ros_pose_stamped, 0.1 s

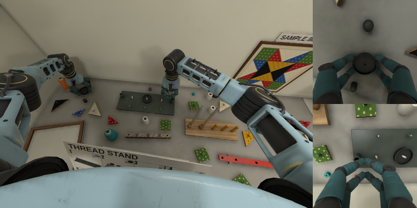R 516 -29 81, 0 0 -100, 4 100 0, 0, tips 18 -6 130, 19 5 130, -19 6 131, -19 -5 131. L 547 497 14, 0 0 -100, -48 88 0, 47, tips 18 31 131, 19 -32 131, -19 -32 131, -19 32 131. Base. Head 5 59. Camera 122 7 622, 51 4 -86, 9 -100 0
right_pose: {position: {x: 0.5157, y: -0.0291, z: 0.0805}, orientation: {x: 0.019, y: 1.000, z: -0.001, w: 0.000}}
right_gripper: {position: 0.0000}
right_thumb: {thumb_x: 0.0182, thumb_y: -0.0058, thumb_z: 0.1304}
right_index: {index_x: 0.0186, index_y: 0.0050, index_z: 0.1304}
right_middle: {middle_x: -0.0186, middle_y: 0.0058, middle_z: 0.1311}
right_ring: {ring_x: -0.0186, ring_y: -0.0050, ring_z: 0.1311}
left_pose: {position: {x: 0.5468, y: 0.4974, z: 0.0143}, orientation: {x: -0.249, y: 0.968, z: 0.000, w: 0.001}}
left_gripper: {position: 0.0473}
left_thumb: {thumb_x: 0.0185, thumb_y: 0.0313, thumb_z: 0.1308}
left_index: {index_x: 0.0186, index_y: -0.0322, index_z: 0.1306}
left_middle: {middle_x: -0.0186, middle_y: -0.0322, middle_z: 0.1309}
left_ring: {ring_x: -0.0186, ring_y: 0.0317, ring_z: 0.1307}
base: {forward: 0.0000, left: 0.0000, turn_left: 0.000}
head: {pan: 0.085, tilt: 1.028}

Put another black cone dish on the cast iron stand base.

right_pose: {position: {x: 0.5158, y: -0.0290, z: 0.0805}, orientation: {x: 0.019, y: 1.000, z: -0.001, w: 0.000}}
right_thumb: {thumb_x: 0.0182, thumb_y: 0.0040, thumb_z: 0.1260}
right_index: {index_x: 0.0186, index_y: -0.0089, index_z: 0.1227}
right_middle: {middle_x: -0.0186, middle_y: -0.0106, middle_z: 0.1223}
right_ring: {ring_x: -0.0186, ring_y: 0.0118, ring_z: 0.1223}
left_pose: {position: {x: 0.5462, y: 0.4974, z: 0.0131}, orientation: {x: -0.249, y: 0.968, z: -0.001, w: 0.000}}
left_gripper: {position: 0.0381}
left_thumb: {thumb_x: 0.0185, thumb_y: 0.0263, thumb_z: 0.1308}
left_index: {index_x: 0.0186, index_y: -0.0272, index_z: 0.1306}
left_middle: {middle_x: -0.0186, middle_y: -0.0272, middle_z: 0.1309}
left_ring: {ring_x: -0.0186, ring_y: 0.0267, ring_z: 0.1307}
base: {forward: -0.0002, left: 0.0000, turn_left: 0.000}
